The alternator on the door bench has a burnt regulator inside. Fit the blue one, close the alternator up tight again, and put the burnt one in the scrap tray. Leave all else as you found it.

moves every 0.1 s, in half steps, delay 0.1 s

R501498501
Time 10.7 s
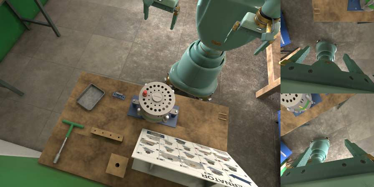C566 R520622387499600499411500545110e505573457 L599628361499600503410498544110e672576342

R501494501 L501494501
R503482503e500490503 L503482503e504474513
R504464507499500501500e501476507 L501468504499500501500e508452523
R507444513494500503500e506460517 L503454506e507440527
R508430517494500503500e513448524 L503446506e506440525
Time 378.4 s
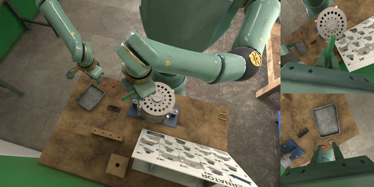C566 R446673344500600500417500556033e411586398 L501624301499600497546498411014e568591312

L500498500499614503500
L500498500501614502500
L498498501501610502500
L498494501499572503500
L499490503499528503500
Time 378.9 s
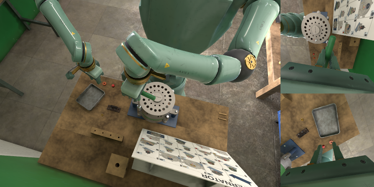C566 R446673344500600500417500556033e411587398 L498624301498600500448499414014e566594313

L501486502
L498490501501468502500
L500494500500424500500
L503498501500398500500
L501498502500392500500
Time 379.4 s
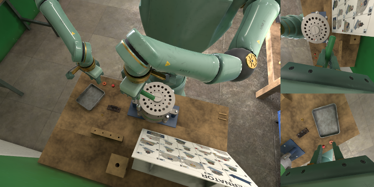C566 R446673344500600500417500556033e411587398 L498622300497600500460498409014e567592313

L501498502500390500500
L501496502500388500500e508470495
L501496502500390500500
L501498502500390500500
L500496500500390500500e506474498
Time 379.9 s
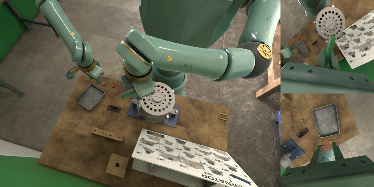C566 R446673344500600500417500556033e411587398 L501622301499600497555498416014e570583311

L501496502500390500500
L499498503500392500500
L500498500500390500500
L500498500500390500500
L500496500500390500500
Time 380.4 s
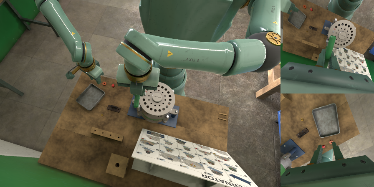C566 R446673344500600500417500556033e411587398 L503622304502600497600498501014e571575311

L501496502500390500500
L501498502500392500500
L501498502501390502500
L502496499501390502500
L502496499500390500500e497462514
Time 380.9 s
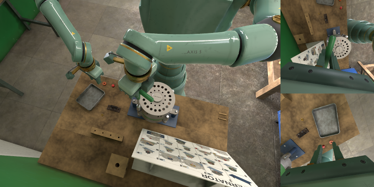C566 R446673344500600500417500556033e411587398 L501622307503600500553499584014e571566313

L500496500500390500500
L501496502500390500500
L503496501500390500500
L503498501500390500500e493492504
L502498499500390500500e499504498
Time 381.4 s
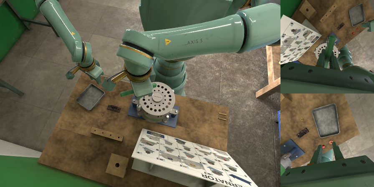C566 R446673344500600500417500556033e411587398 L498622307501600502457498590014e570557316

L502500499501390502500e499502498
L502498499500390500500e501498502
L501498502500390500500e499504498
L501498502500390500500e497502499
L501498502500388500500e501498502
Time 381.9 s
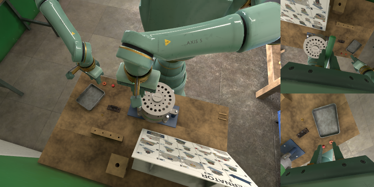C566 R446673344500600500417500556033e411587398 L496622304499600503401498514014e570558316

L501498502500390500500
L501498502501400502500
L501498502500414500500
L501496502500432500500
L501496502500452500500
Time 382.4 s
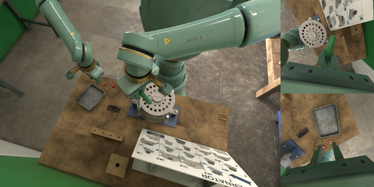C566 R446673344500600500417500556033e411587398 L497622301497600501429499430014e569554318

L501498502500472500500
hold
hold
hold
L502500499
L503502501
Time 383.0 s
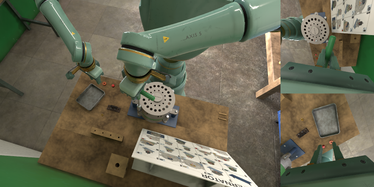C566 R446673344500600500417500556033e411587398 L498622301497600500447499415014e568552320

L503506501498498501500
L503508501498500501500
L503506501500532500500
L500502500500576500500
L500500500499604498500
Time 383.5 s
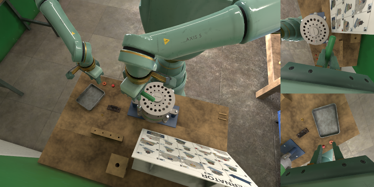C566 R446673344500600500417500556033e411587398 L498623301497600500441498419014e569554319

L500500500500612500500
L502500499500614500500
L500500500500614500500
L500500500500612500500
L500500500500612500500
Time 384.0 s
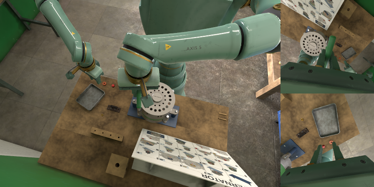C566 R446673344500600500417500556033e411587398 L496623304498600503400498505014e571563314

L500498500500612500500
L501498502498612501500
L501498502498612501500
L501500502500612500500
L500500500499612498500
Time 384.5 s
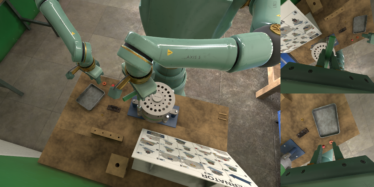C566 R446673344500600500417500556033e411587398 L498623307501600503452498587014e572573311

L500500500497612499500
L501500502498580501500
L500500500498538501500
L500500500
hold
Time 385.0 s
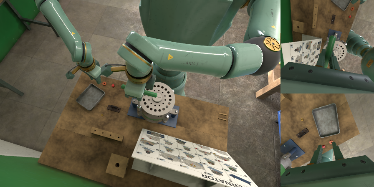C566 R446673344500600500417500556033e411587398 L501623307503600501526498596014e571580310

hold
L500500500498522501500
L501500502498550501500
L501500502498570501500
L500500500500574500500
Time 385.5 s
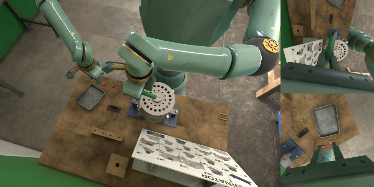C566 R446673344500600500417500556033e411587398 L501623307503600501542498591014e571581310

L500500500500576500500
L500502500498576501500
L501502502498576501500
L500502500498576501500
L500502500498576501500
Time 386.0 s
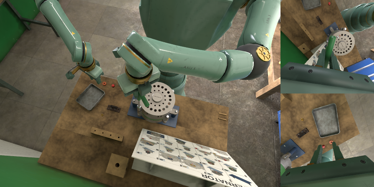C566 R446673344500600500417500556033e411587398 L503623305503600499590498544014e570587311

L500502500498574501500
L500502500498576501500
L500502500498576501500e498516504
L500502500498576501500e500504500
L500502500498576501500
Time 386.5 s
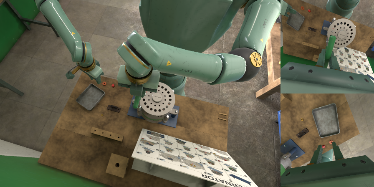C566 R446673344500600500417500556033e411587398 L503623303501600497598498478014e568591312

L500502500500576500500e503504501
L500502500500576500500
L502502499500578500500e500502500
L502500499498578501500e503500498
L502500499500564500500e506498498
